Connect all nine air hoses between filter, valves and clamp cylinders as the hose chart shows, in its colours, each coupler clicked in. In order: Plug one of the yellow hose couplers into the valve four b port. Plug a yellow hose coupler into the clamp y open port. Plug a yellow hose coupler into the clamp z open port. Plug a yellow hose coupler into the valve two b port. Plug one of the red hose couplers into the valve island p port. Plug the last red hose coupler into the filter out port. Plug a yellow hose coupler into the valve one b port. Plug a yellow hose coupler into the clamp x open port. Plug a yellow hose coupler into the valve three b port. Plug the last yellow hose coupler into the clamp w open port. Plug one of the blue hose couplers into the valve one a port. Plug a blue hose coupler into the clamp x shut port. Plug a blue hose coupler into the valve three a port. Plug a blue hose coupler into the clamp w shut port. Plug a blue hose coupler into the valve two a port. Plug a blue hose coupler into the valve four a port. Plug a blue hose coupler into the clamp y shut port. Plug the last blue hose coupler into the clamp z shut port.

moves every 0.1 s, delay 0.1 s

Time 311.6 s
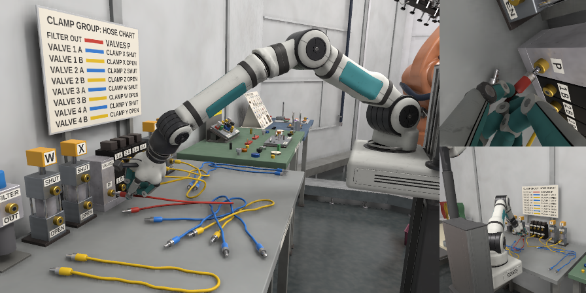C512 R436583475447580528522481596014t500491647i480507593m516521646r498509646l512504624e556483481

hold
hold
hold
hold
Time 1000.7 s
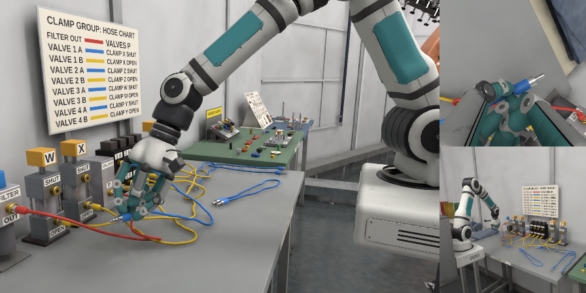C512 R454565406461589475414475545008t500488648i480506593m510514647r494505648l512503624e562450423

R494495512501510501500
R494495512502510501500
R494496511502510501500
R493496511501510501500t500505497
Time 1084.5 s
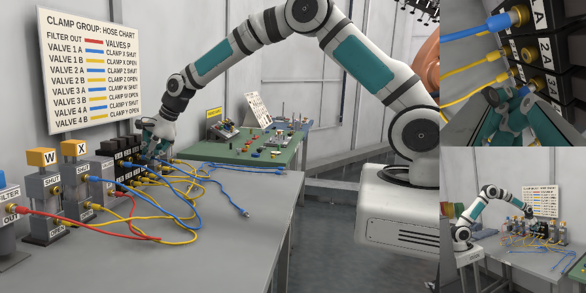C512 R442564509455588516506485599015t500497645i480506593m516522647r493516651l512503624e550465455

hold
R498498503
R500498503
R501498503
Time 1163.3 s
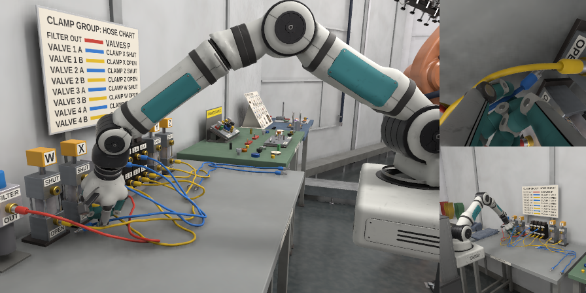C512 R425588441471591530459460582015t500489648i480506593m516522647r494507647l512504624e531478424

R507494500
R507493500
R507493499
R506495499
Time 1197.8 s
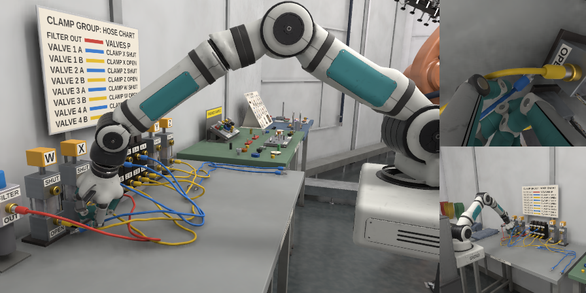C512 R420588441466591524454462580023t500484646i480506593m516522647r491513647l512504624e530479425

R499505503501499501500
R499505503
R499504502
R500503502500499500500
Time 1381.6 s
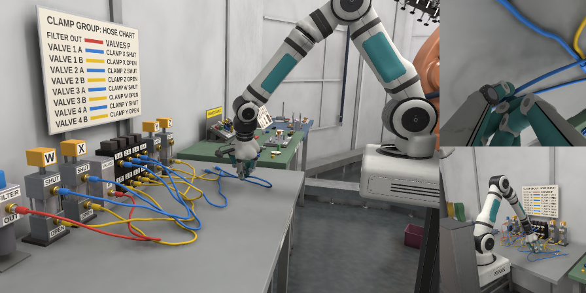C512 R519586529501595530541472587016t500490649i480506593m517523647r494508648l512504624e586452494

R496505492498503503500
R497504494498502503500
R498502496498502502500
R500501498
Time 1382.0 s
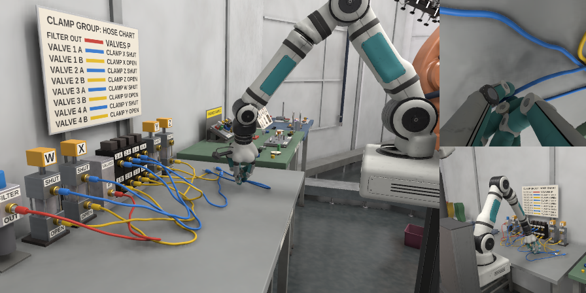C512 R517589525498596527546477586016t500490649i480506593m517523647r494508648l512504624e585453494

R500500499499500501500
hold
hold
hold
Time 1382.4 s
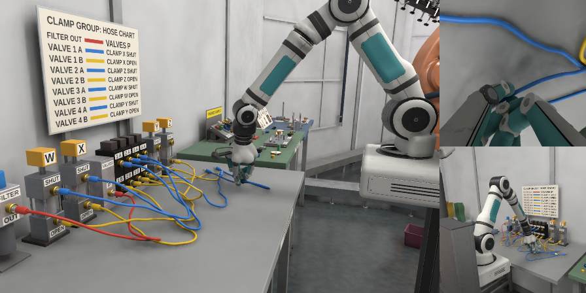C512 R517589525497597526547478586016t500490649i480506593m517523647r494508648l512504624e585453494

R502502502499501502500
R503505502498501504500
R504505503498501504500
R504504503498501504500
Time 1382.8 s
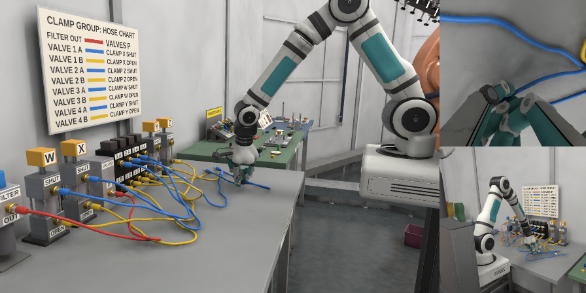C512 R517591525494597524548481585016t500490649i480506593m517523647r494508648l512504624e586453495

hold
hold
hold
Rt500508495r497503500
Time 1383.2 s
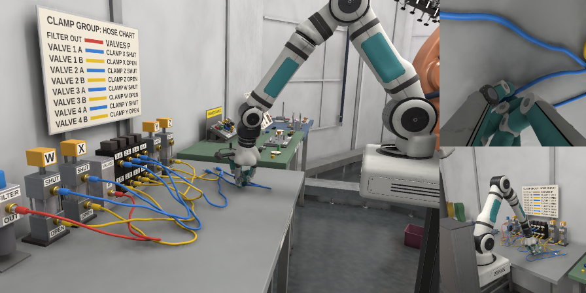C512 R518592526492597523550484585016t500490649i480506593m517523647r494508648l512504624e586453495

Rt500489502r495506501
Rt500487503r495506501
Rt500489502r498503499
Rt500497499r500501498
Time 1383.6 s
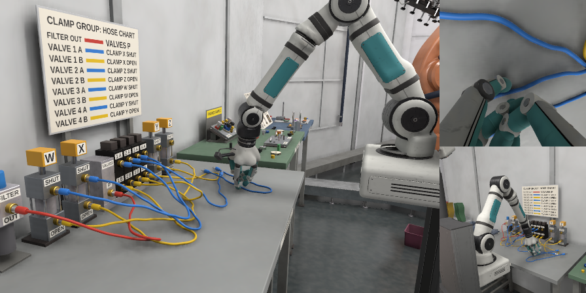C512 R518592526492597523550484585027t500480651i480506593m517523647r490513648l512504624e586453495

Rt500502498
Rt500504497
Rt500504497
Rt500502498
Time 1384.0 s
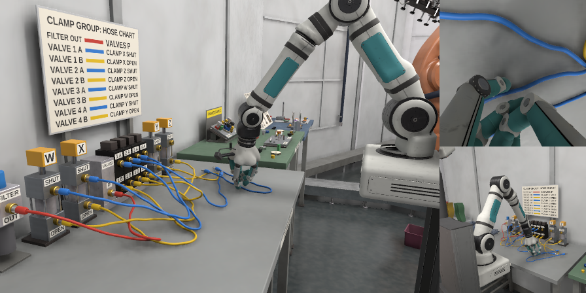C512 R518592526492597523550484585024t500484647i480506593m517523647r490513647l512504624e586453495

hold
hold
R501497500
R501495501
R500490501
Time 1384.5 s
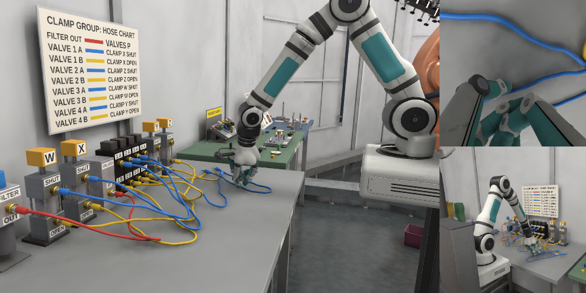C512 R518591526492597523549484585024t500484646i480506593m517523647r490513647l512504624e587452495

R500486502
R498485504500500501500
R496487507
R491489513499499503500
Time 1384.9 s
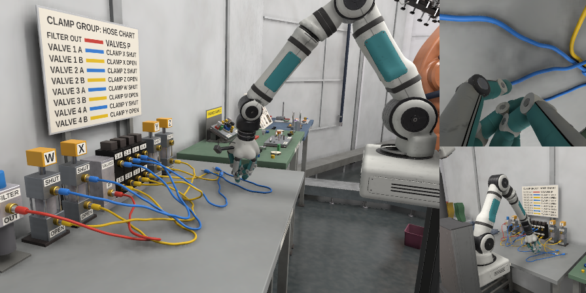C512 R516585527491597523550484585024t500484646i480506593m517523647r490513647l512504624e590451495

R487491519499498504500
R484491524500498505500
R484492526500498505500
R484492527500498506500
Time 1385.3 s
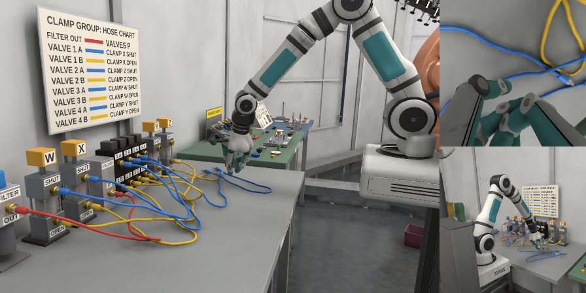C512 R509581537484596522548488587024t500484646i480506593m517523647r490513647l512504624e589451499

R485492527501498506500
R486494525501498505500
R486496523501498504500
R488500521501499503500
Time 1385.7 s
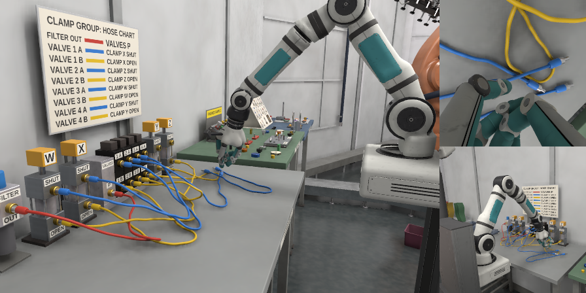C512 R502579548476595522546491588024t500484646i480506593m517523647r490513647l512504624e588453503

R489503517500499502500
R489504516500498502500
R489504515500498503500
R489505515
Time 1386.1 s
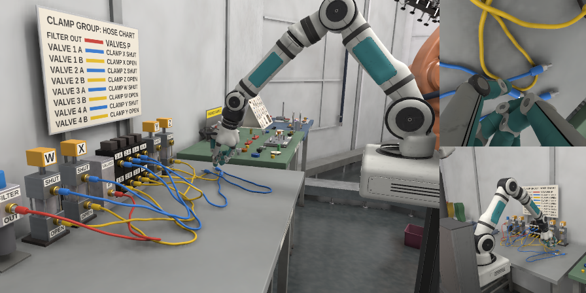C512 R496581555473594522544492589024t500484646i480506593m517523647r490513647l512504624e584457507

R489505516501499502500
R490505515501499502500
R491504514501499502500
R494503511
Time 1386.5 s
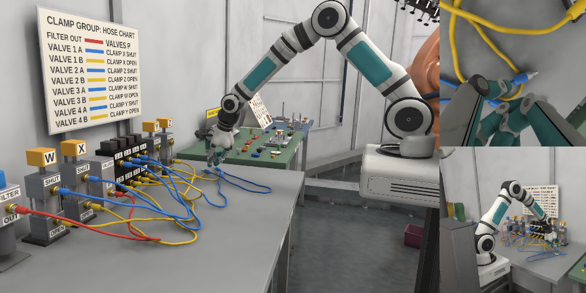C512 R491584562470593522543492590024t500484646i480506593m517523647r490513647l512504624e580461511

R497501507500499501500
R500500503
hold
hold
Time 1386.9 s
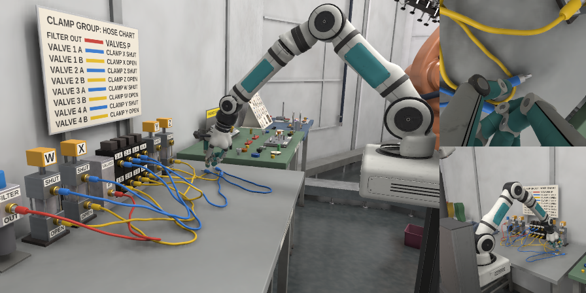C512 R490584564470593522542493590024t500484646i480506593m517523647r490513647l512504624e579462512

R501501500501501501500
R501503499501502500500
R502504498500503500500
R502506498500504500500
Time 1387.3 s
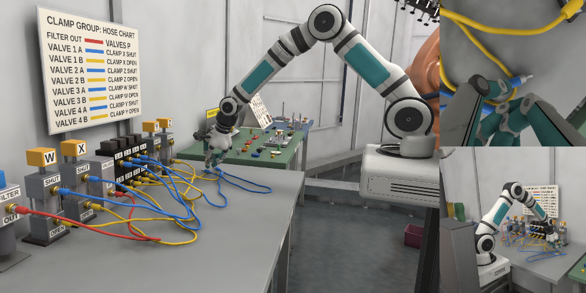C512 R490586563470592523545492589024t500484646i480506593m517523647r490513647l512504624e579463512

R502507498500504500500
R502507498500504500500
R502506498501503500500
R502505499501502500500
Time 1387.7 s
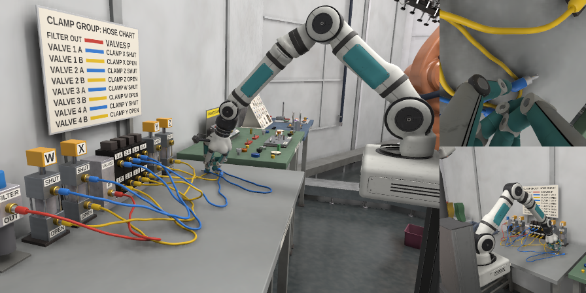C512 R490589563472592526550491586024t500484646i480506593m517523647r490513647l512504624e577464512

R501504500500501500500
R501504500
R501504500
R501503500
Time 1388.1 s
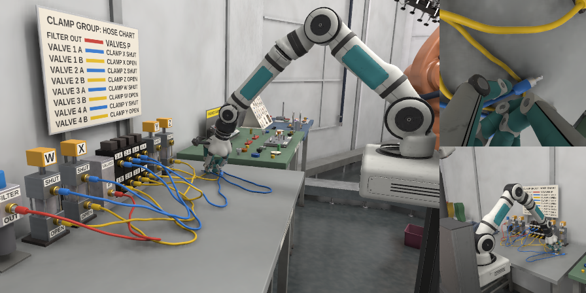C512 R490591562472592526551491586024t500484646i480506593m517523647r490513647l512504624e576465512

R501502500
R501501500
hold
hold
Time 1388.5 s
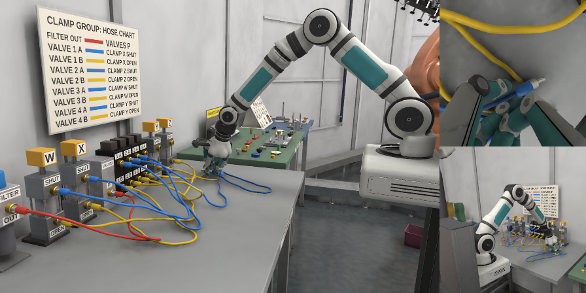C512 R490592562472592526551491586024t500484646i480506593m517523647r490513647l512504624e575465512

Rt500508500r505493499
hold
Rr505493499
hold
hold
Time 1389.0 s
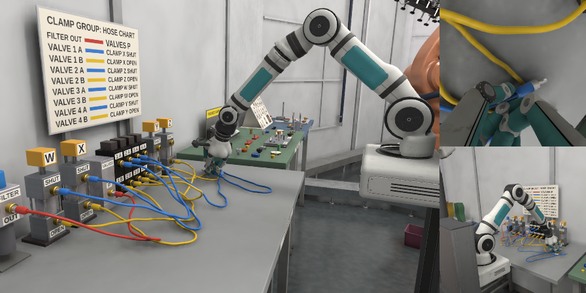C512 R490592562472592526551491586017t500490648i480506593m517523647r494509647l512504624e575465512

hold
hold
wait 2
R501498500
R501497500
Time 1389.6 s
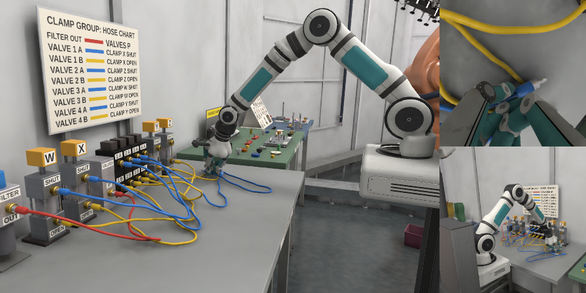C512 R490592562472592526551491586017t500490648i480506593m517523647r494508647l512504624e576465512

R501496500
R501495500
R501494500
R502494500
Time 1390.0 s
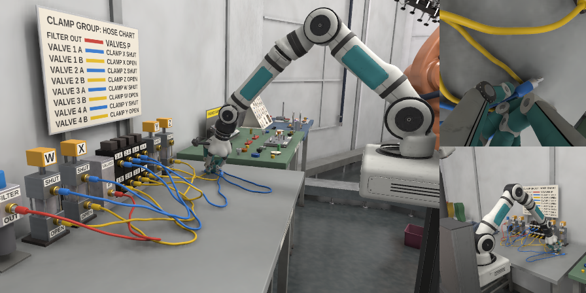C512 R490591562472592526551491586017t500490648i480506593m517523647r494508647l512504624e576465512

R502494501
R501494501
R501494500
R501495500
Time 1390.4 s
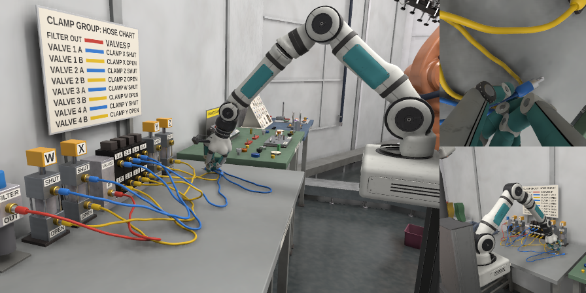C512 R491589562472592526551491586017t500490648i480506593m517523647r494508647l512504624e577464512

hold
hold
hold
R501497500
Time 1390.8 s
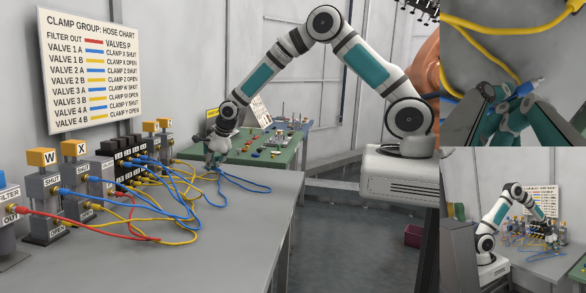C512 R490588562472592526551491586017t500490648i480506593m517523647r494508647l512504624e577463511

R501495500
R501491499
R501488498499500500500
R500485497499499500500
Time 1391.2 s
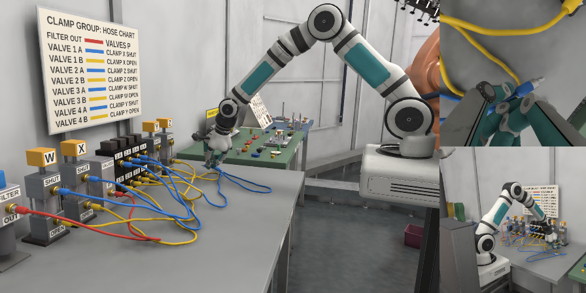C512 R490585562472593525551492586017t500490648i480506593m517523647r494508647l512504624e579462511

R498483495
R496482492500498500500
R494480489501497500500
R493479487501497500500
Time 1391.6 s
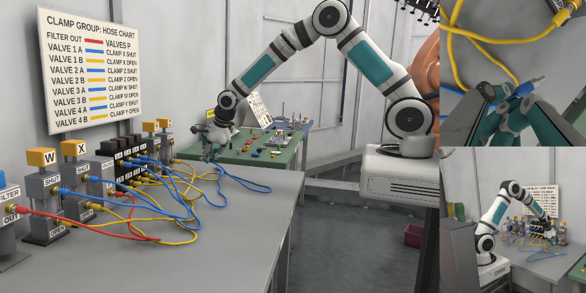C512 R489578559471593525548492587017t500490648i480506593m517523647r494508647l512504624e581460509

R492481485500497499500
R490484483500497499500
R488487481500497500500
R488489480499497500500
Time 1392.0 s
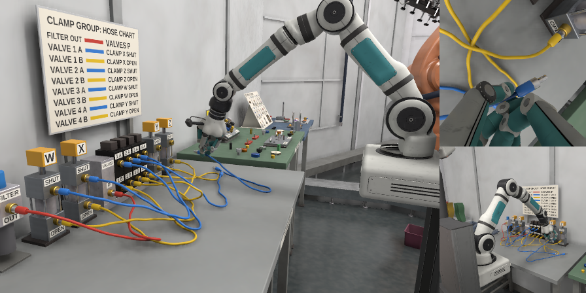C512 R483570551471593524544490589017t500490648i480506593m517523647r494508647l513504624e582457504

R488489480499497500500
R489489480499497499500
R489490480499496499500
R488491480499496500500
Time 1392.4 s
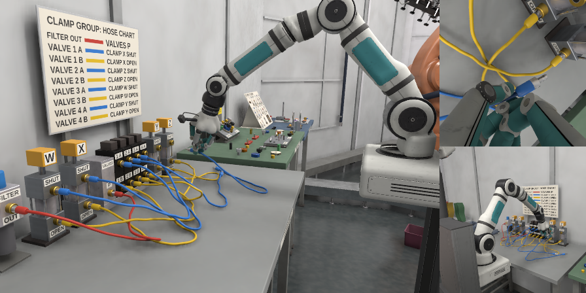C512 R478566542471593521539491592017t500490648i480506593m517523647r494508647l513504624e581457501

R488493480499497500500
R487495480499497500500
R486497480499497500500
R487497481499497500500
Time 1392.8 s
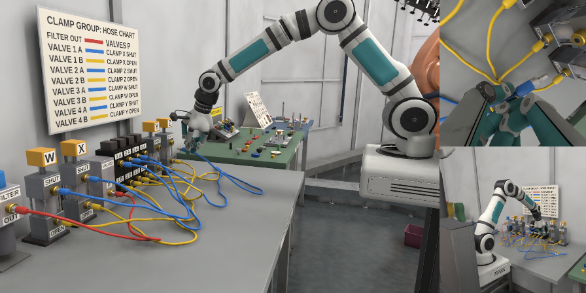C512 R472564533470594519535492593017t500490648i480506593m517523647r494508647l513504624e579458498

R488497483499497501500
R491498487499497501500
R496499492
R499499497
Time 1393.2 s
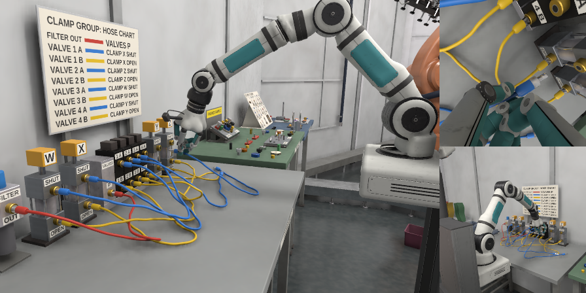C512 R467564526469594517531493595017t500490648i480506593m517523647r494508647l513504624e576460496

hold
hold
hold
R499499499500499500500
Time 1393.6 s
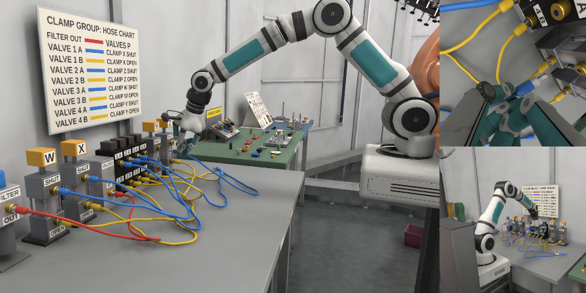C512 R466564526469594517531493595017t500490648i480506593m517523647r494508647l513504624e576460496

R497499497
R494500495500498500500
R492500494500497500500
R491500493500497500500
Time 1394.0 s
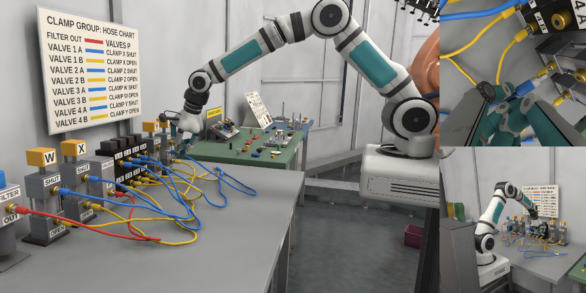C512 R463564524469594516528493596017t500490648i480506593m517523647r494508647l513504624e574462496

R491500493500497500500
R491500493500496500500
R491500492500496500500
R491500492499497501500
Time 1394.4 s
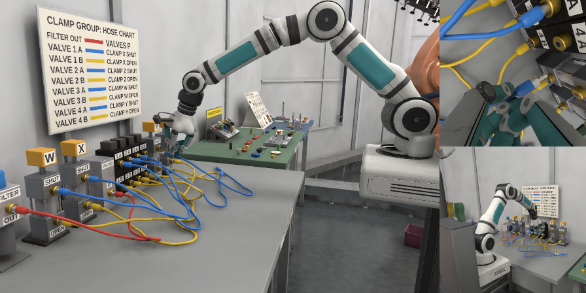C512 R459565520469594514523493597017t500490648i480506593m517523647r494508647l513504624e571465495

R491500493499497501500
R493500496
R496499498500498500500
R499498499
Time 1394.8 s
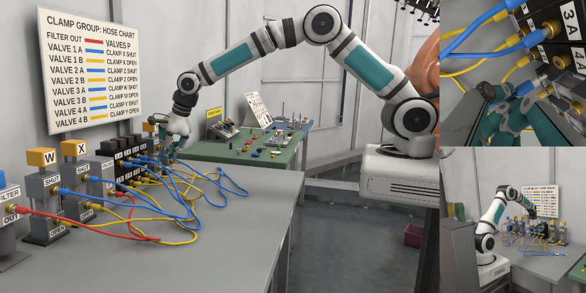C512 R455565518468594513519494598017t500490648i480506593m517523647r494508647l513504624e568467495

hold
hold
hold
hold
